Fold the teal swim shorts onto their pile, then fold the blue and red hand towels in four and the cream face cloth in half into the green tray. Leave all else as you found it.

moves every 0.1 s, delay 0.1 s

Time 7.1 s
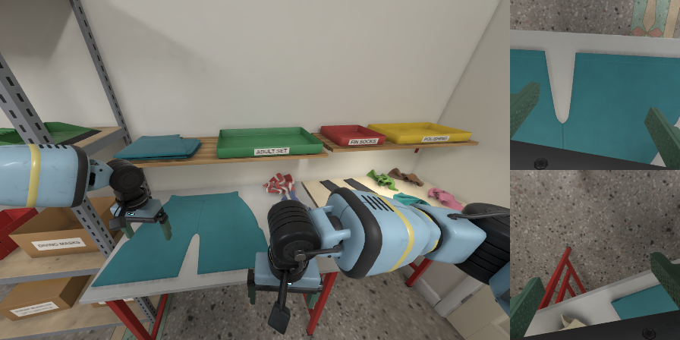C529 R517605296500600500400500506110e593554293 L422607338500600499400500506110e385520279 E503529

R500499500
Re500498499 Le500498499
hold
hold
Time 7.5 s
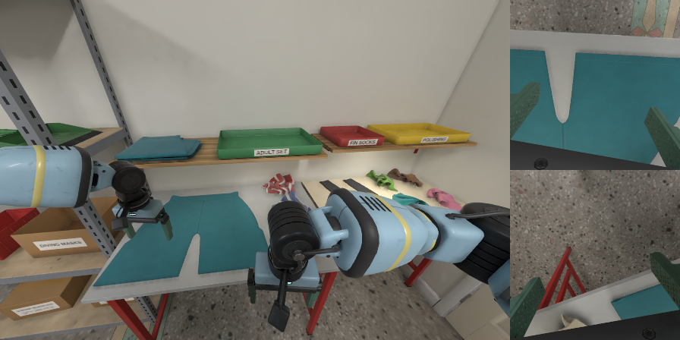C529 R517606297500600500400500507110e593554293 L422608339500600499400500506110e386520279 E503529

R500501500
hold
E500503
E498521
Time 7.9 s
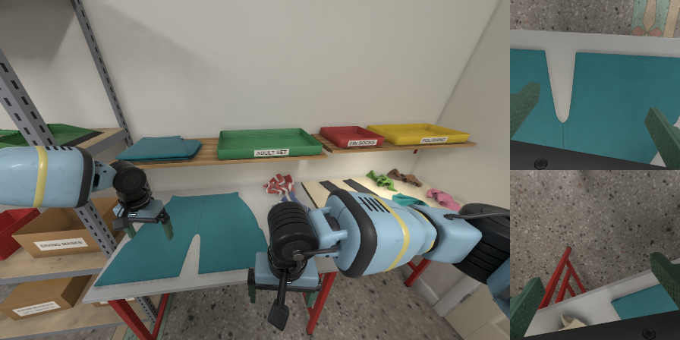C529 R517606297500600500400500507110e593554293 L422608339500600500400500506110e386520280 E503529

E495552
E492584
E490604
E490604
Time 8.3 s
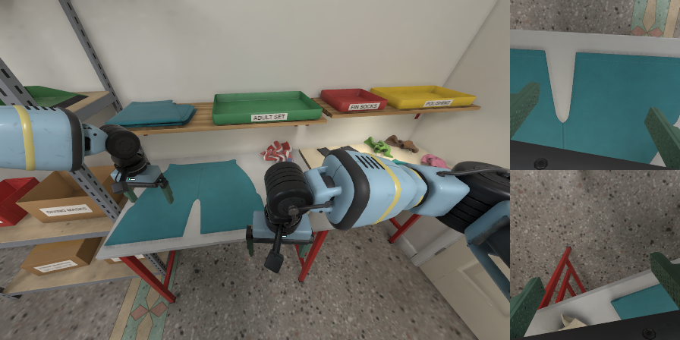C543 R515601300500600500400500504110e592549297 L420603340500600500400500504110e385515280 E502543

E492584
hold
hold
hold
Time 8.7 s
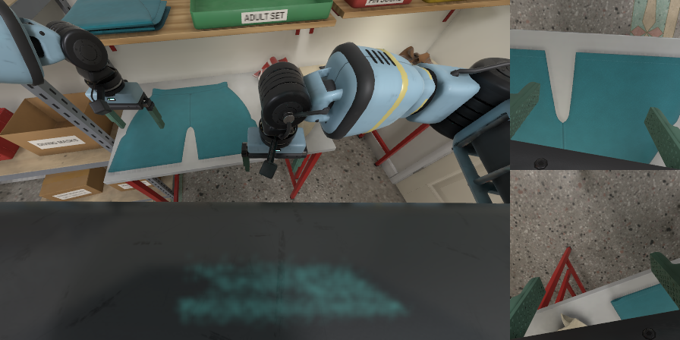C562 R513595306500600500400500501110e590543306 L416597343500600500400500500110e383509281 E500562

hold
hold
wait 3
R500500499500500501500
R498500498499500502500
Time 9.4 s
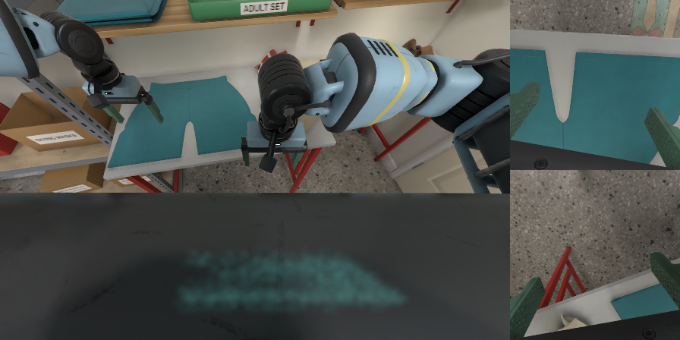C563 R513594306500600500400500501110e589543306 L416596343500600500400500500110e383509281 E500563

R496500497497500503500
R494500495496500504500e502500499
R492500493495501506500e504500498
R490499491494501508500e505502498
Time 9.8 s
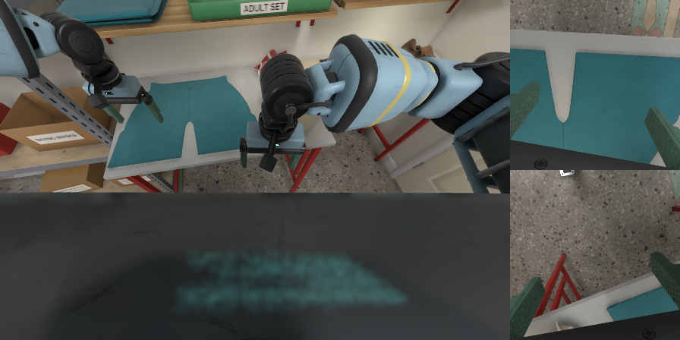C563 R511595304494600495400494501110e590544306 L416596343500600500400500500110e383509281 E500563

R488499490493501510500e506504498
R486498489492502511500e507504498
R484495489491503512500e507504497
R483493489490503514500e508505496
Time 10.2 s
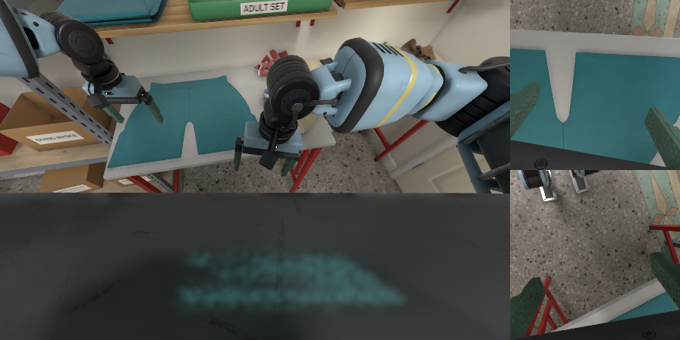C563 R505594300479597485402480505110e593545305 L416596343500600500400500500110e383509281 E500563

R481490489489504516500e511506495
R480487490488505517500e510507495
R478483492488506518500e510506495
R478480495488508519500e511506495
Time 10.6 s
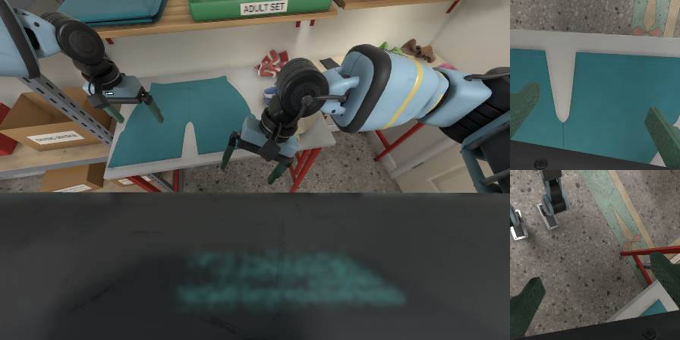C563 R497589295456585472410459517110e597547303 L416597343500600500400500500110e383509281 E500563

R479476498487509520500e512507494
R480472502487511521500e512508493
R481468508487513522500e513508492
R483466514487514523500e513508491
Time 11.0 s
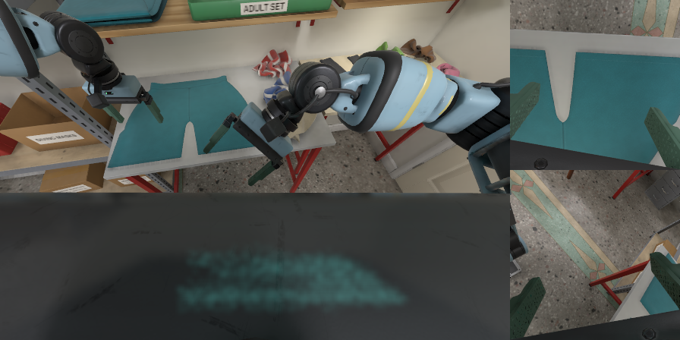C563 R488578295428561467430439539110e601550301 L416596343500600500400500500110e383509281 E500563

R487465521487516522500e513508491
R491463528487519522500e514508490
R497465535487521522500e514509490
R504465542487523521500e515508489
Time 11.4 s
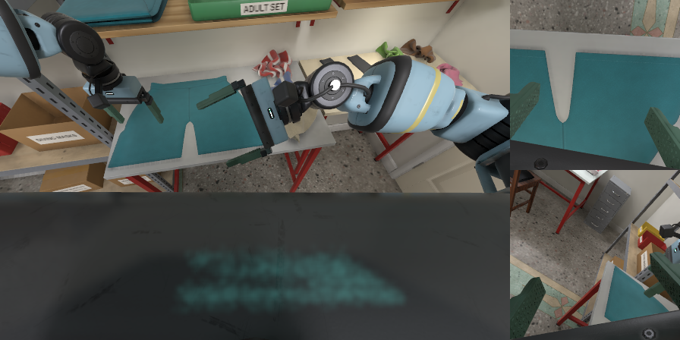C563 R483562306406528480466432565110e607553297 L416597343500600500400500500110e383509281 E500563

R511469548486524520500e514508489
R518472552487526519500e514507488
R525477556487528518500e513507488
R532483557486529517500
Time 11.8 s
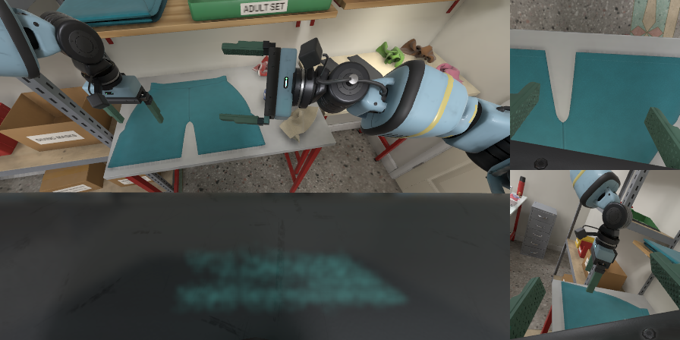C563 R488549327401498515513444582110e613556292 L416596343500600500400500500110e383509281 E500563

R539490558485530515500e512505489
R545495556484530513500e512504489
R550501552484530511500e511502490
R551507545483529510500e509501491
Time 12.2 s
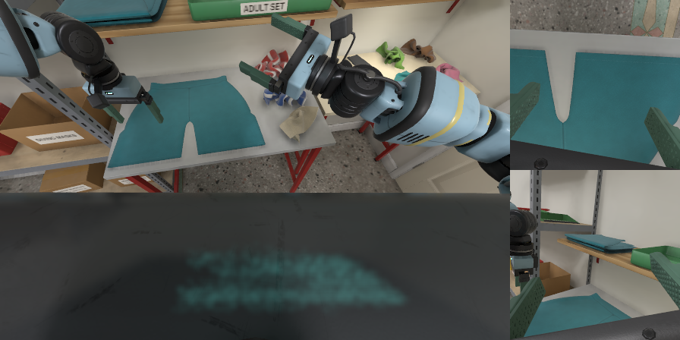C563 R507545352420487558559470575110e619558287 L416596343500600500400500500110e383509281 E500563

R550510538481528509500e507500493
R546512528479526508500e505498496
R539516518477522508500e503497498
R530517509477518507500e501496500
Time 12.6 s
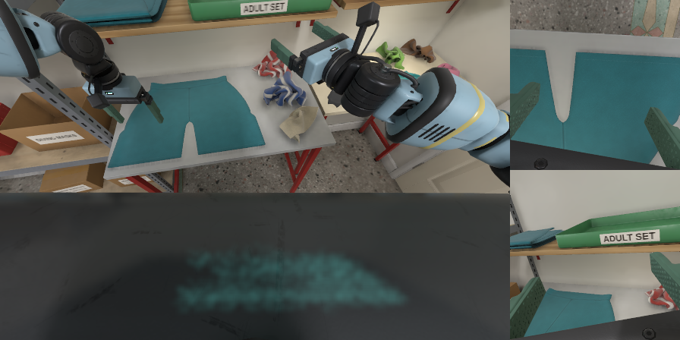C563 R528550367450500587587499550110e622557284 L416596343500600500400500500110e383509281 E500563

R522517501478516505500e499493503
R518519494478514503500e499494503
R515520489478511501500e499495503
R513521484477509500500e499495503
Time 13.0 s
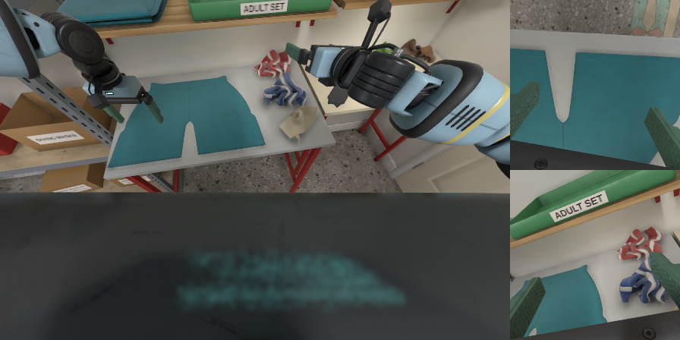C563 R537558366469528591595519526110e623556284 L416597343500600500400500500110e383509281 E500563

R511521480478508499500e499494503
R510520477479506497500e499494502
R510519475480505496500e499495502
R509517472480504496500e499495502
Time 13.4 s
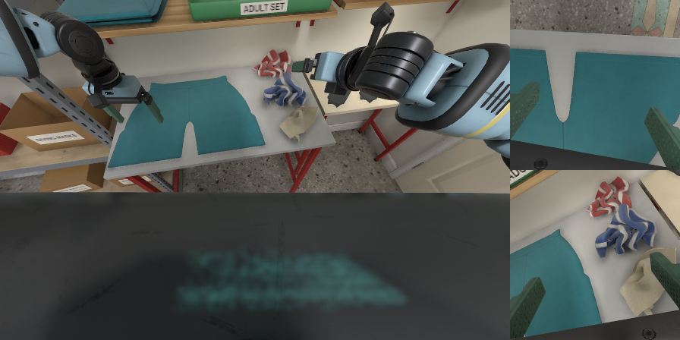C563 R542567357480557580597522509110e623553285 L416596343500600500400500500110e383509281 E500563

R509515471481503495500e499495502
R509512471483502494500e499495502
R508510472484501494500e499496502
R507508473485500494500e499496502
